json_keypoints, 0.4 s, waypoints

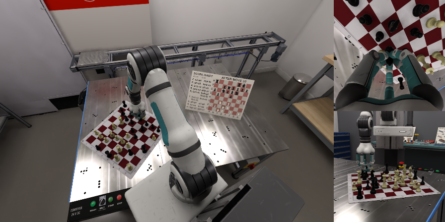R 602 -54 86, 0 0 -100, 90 44 0, 10, tips 0 -12 147, 12 -4 146, 8 11 147, -8 11 147, -12 -4 147. Base. Camera 4 142 902, 50 -36 -79, -58 -81 0
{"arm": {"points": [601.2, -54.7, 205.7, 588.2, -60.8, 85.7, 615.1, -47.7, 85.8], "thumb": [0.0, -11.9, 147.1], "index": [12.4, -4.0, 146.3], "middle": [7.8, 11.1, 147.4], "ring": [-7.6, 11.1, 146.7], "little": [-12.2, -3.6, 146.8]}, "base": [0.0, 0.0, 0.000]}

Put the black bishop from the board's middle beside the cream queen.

{"arm": {"points": [601.1, -59.6, 177.6, 592.1, -64.3, 57.6, 610.2, -55.9, 57.6], "thumb": [0.0, 0.9, 140.1], "index": [-1.0, 0.6, 137.8], "middle": [-2.6, -4.1, 136.6], "ring": [1.5, -2.5, 137.5], "little": [4.1, 1.3, 137.3]}, "base": [0.1, 0.0, 0.000]}
